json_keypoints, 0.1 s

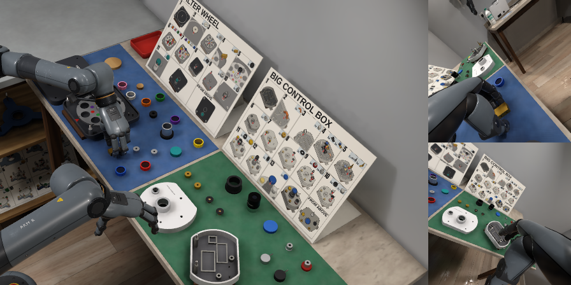R 465 -317 1073, 0 0 -100, 100 0 0, 96, tips 17 -13 122, 29 106 123, 6 107 125, -18 107 121. L 534 112 879, -1 0 -100, -27 96 0, 30, tips 17 -24 123, 26 -70 125, 6 -70 124, -13 -40 67. Base. Camera 291 -1117 2180, 30 64 -71, 93 -35 8
{"right": {"points": [464.9, -317.2, 1193.0, 406.9, -317.2, 1073.1, 522.9, -317.2, 1073.0], "thumb": [16.8, -12.6, 122.0], "index": [29.1, 106.0, 123.5], "middle": [5.6, 106.9, 124.6], "ring": [-18.0, 106.8, 121.1]}, "left": {"points": [534.5, 112.6, 999.1, 527.1, 136.4, 879.0, 540.7, 88.0, 879.2], "thumb": [16.7, -23.5, 123.5], "index": [25.6, -70.2, 124.8], "middle": [5.6, -70.4, 124.4], "ring": [-13.1, -40.1, 67.0]}, "base": [0.0, 0.0, 0.000]}

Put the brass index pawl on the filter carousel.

{"right": {"points": [464.9, -317.2, 1193.1, 406.9, -317.2, 1073.1, 522.9, -317.1, 1073.0]}, "left": {"points": [534.3, 115.4, 1001.6, 526.9, 139.2, 881.5, 540.5, 90.7, 881.6], "thumb": [16.8, -23.3, 123.5], "index": [25.5, -70.1, 124.8], "middle": [5.6, -69.5, 124.7], "ring": [-13.1, -40.1, 67.3]}, "base": [-0.2, 0.0, 0.000]}
